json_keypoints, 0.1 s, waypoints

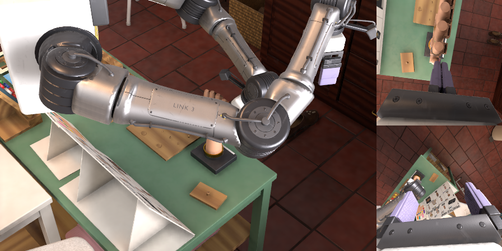R 590 -122 560, 0 0 -100, 0 -100 0, 94. L 452 81 249, -29 42 -86, 82 57 0, 1. Camera 157 -1083 1350, 9 71 -69, 99 -14 -2
{"right": {"points": [590.4, -121.7, 679.8, 590.5, -64.7, 559.7, 590.4, -178.7, 559.8]}, "left": {"points": [487.4, 29.9, 351.9, 460.6, 86.5, 249.0, 443.5, 74.7, 249.0]}}

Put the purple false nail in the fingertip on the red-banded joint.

{"left": {"points": [485.8, 32.5, 352.8, 460.6, 85.6, 247.7, 444.2, 74.2, 247.8]}}
